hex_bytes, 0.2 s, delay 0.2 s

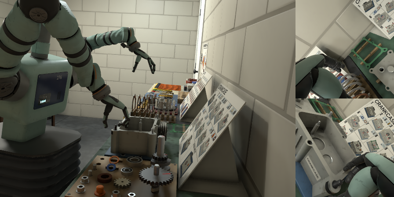R -96 269 901, 0 100 1, 98 0 17, 46, tips 14 5 104, 15 77 106, 3 51 95. L -16 109 1352, 0 100 0, -99 0 12, 81, tips 13 10 103, 18 -89 104, 3 -90 105. Camera 1241, 1 18 98, 100 -6 0

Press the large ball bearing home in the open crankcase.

80080080080080080000080080080080B8167F280483C801800800800800800800000800800800800800800800800800
